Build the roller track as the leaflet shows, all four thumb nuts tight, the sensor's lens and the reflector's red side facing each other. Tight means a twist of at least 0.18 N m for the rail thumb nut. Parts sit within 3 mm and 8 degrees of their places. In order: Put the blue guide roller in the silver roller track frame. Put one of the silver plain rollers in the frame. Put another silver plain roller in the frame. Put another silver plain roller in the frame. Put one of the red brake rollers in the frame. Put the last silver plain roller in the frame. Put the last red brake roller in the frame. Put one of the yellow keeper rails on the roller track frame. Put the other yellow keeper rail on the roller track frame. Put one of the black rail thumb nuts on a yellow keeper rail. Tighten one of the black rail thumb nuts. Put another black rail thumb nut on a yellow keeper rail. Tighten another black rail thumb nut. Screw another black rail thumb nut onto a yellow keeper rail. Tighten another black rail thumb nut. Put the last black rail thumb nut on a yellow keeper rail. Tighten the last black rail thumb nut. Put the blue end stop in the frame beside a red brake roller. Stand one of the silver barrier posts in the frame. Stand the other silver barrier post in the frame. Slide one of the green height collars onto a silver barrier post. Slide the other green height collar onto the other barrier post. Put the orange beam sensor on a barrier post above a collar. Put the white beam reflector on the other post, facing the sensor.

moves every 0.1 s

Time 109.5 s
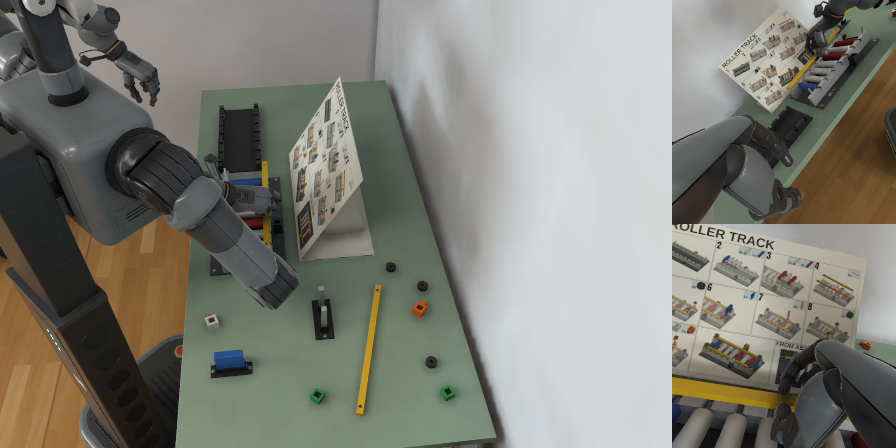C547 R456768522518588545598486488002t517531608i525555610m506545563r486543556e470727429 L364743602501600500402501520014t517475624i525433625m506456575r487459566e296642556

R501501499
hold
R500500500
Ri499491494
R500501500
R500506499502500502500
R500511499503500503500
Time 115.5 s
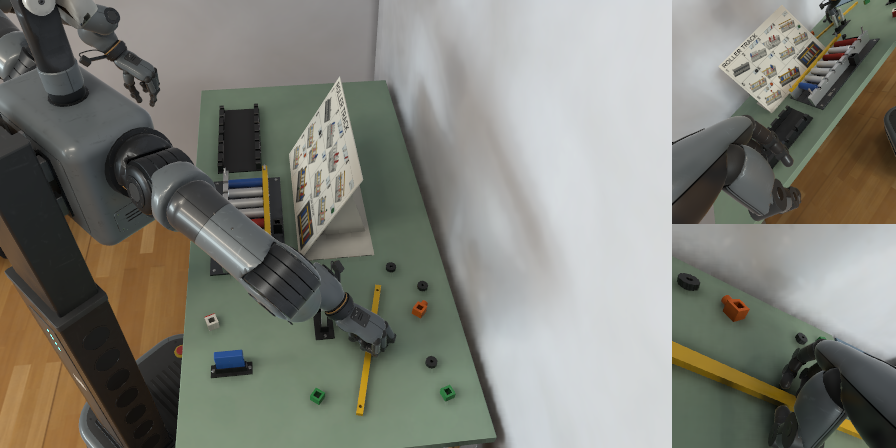C547 R521785431507600499592493462009t517528608i525563610m506543575r487541567e482671385 L364743602501600500402501520014t517475624i525433625m506456575r487459566e296642556

R501501500500501500500i499494499
Rt500502500i499494499
Ri499494499
Rt500498500i500499500
Rt501502499i500497498m500500499r500500499
Rt501507497i499494496m500500497r500500497
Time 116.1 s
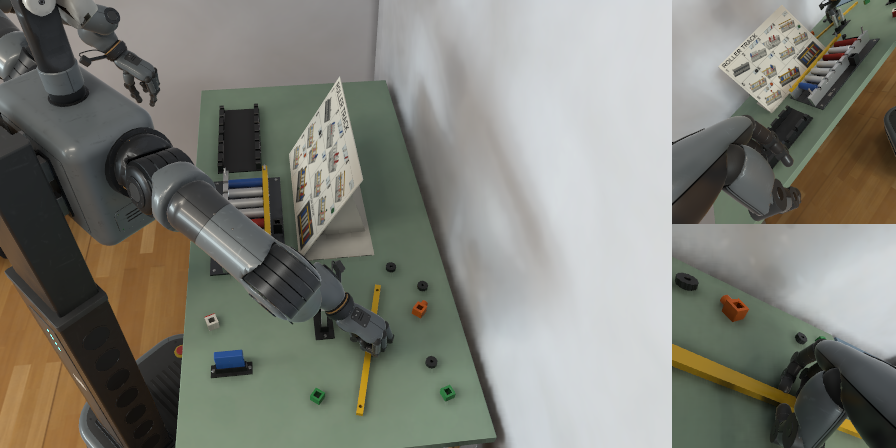C547 R521786431507600499592493462003t517530607i525556609m506544575r487541566e482671385 L364743602501600500402501520014t517475624i525433625m506456575r487459566e296642556

Rt502510496i500492494
R500500500m500500497r500500497
Rt501511496i499490495m500500497r500500497
Rm500500497
Rm500500497r500500497
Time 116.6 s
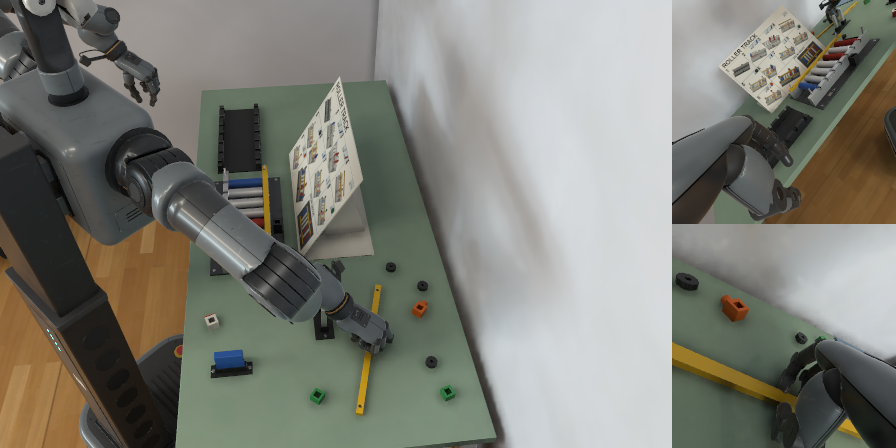C547 R521786432507600499592493462002t517531607i525556609m506544570r487541562e482671385 L364743602501600500402501520014t517475624i525433625m506456575r487459566e296642556

Rt502510496m500500497r500500497
R500499500
R500493500m500500497r500501497
R500484500
R500471499
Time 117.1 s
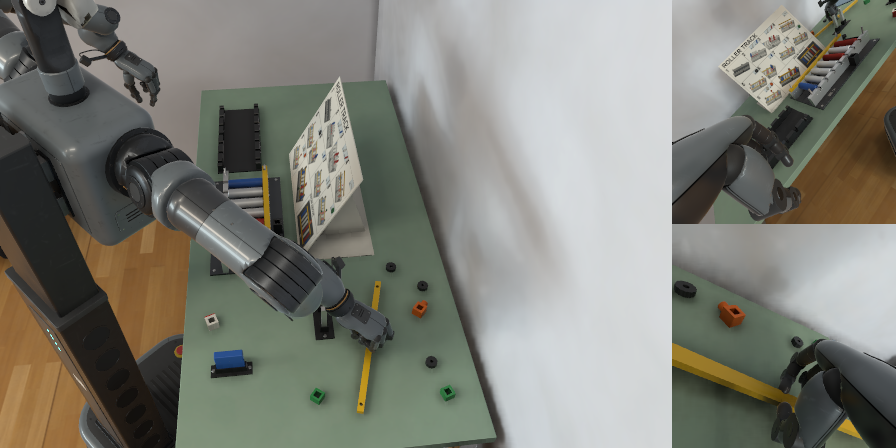C547 R521781431507600499592493462002t517531607i525556609m506544566r487542557e482668385 L364743602501600500402501520014t517475624i525433625m506456575r487459566e296642556

R500462500m500501498r500501499
R500463500
R500470500
R500481500
R500488500
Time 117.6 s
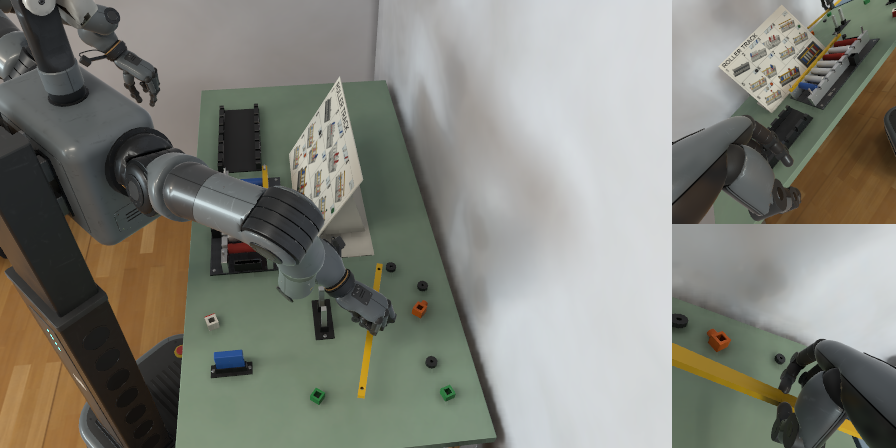C547 R521765432507600499592493462002t517531607i525556609m506545564r486542557e483647391 L364743602501600500402501520014t517475624i525433625m506456575r487459566e296642556

hold
hold
R500500500
hold
B499500499
B490500492
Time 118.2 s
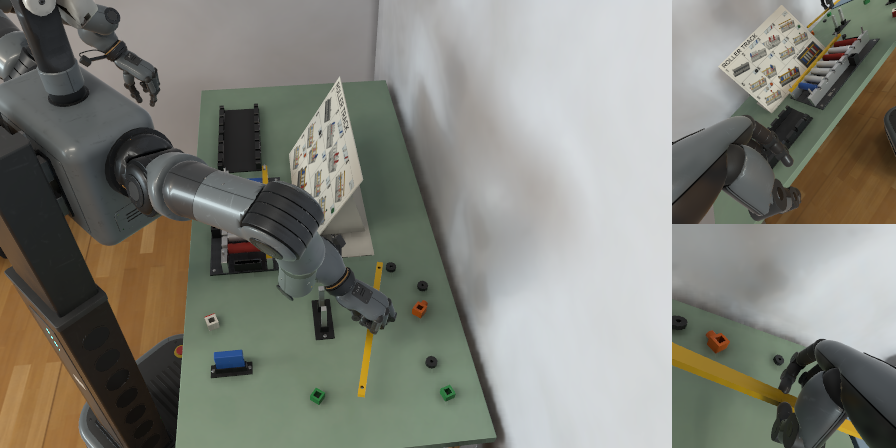C547 R521765431507600499592493462002t517531607i525556609m506545564r486542557e483645391 L364743602501600500402501520014t517475624i525433625m506456575r487459566e296642556

B476500481
B463501471
R496498494 L497497495 B458501468
B463501473
B478500485
